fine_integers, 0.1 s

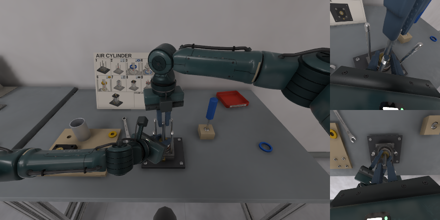R 468 5 169, 0 1 -100, 20 -98 -1, 13. L 468 6 83, 71 -50 -50, -58 -82 0, 30. Base. Head 0 38. Camera 116 0 495, 79 0 -62, 0 -100 0
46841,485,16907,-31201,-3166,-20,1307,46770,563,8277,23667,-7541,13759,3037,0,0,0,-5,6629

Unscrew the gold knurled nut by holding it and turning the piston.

46738,490,16806,-30946,5417,-19,0,46570,536,8269,23665,-7544,13703,27,3,7,2,16,6610
